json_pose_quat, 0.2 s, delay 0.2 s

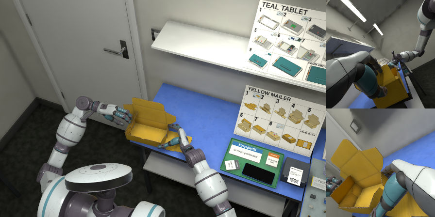R 708 -40 844, 1 94 -34, 100 -1 0, 119, tips 21 -20 148, 29 132 153, 6 130 155. L 690 187 904, 5 -72 -70, -5 69 -72, 52, tips 21 -22 154, 30 -94 155, 6 -95 154. Base. Camera -277 -493 2487, 56 25 -79, 34 -94 -6
{"right": {"position": [0.708, -0.040, 0.844], "rotation": [0.402, -0.582, -0.577, -0.409], "gripper": 0.119, "thumb": [0.021, -0.020, 0.148], "index": [0.029, 0.132, 0.153], "middle": [0.006, 0.130, 0.155]}, "left": {"position": [0.690, 0.187, 0.904], "rotation": [0.015, -0.032, 0.920, -0.390], "gripper": 0.052, "thumb": [0.021, -0.022, 0.154], "index": [0.030, -0.094, 0.155], "middle": [0.006, -0.095, 0.154]}, "base": [0.000, 0.000, 0.000]}

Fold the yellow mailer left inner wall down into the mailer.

{"right": {"thumb": [0.021, -0.020, 0.149], "index": [0.029, 0.131, 0.153]}, "left": {"position": [0.689, 0.169, 0.900], "rotation": [0.013, -0.036, 0.935, -0.352], "gripper": 0.053, "thumb": [0.021, -0.021, 0.154], "index": [0.030, -0.095, 0.155]}}
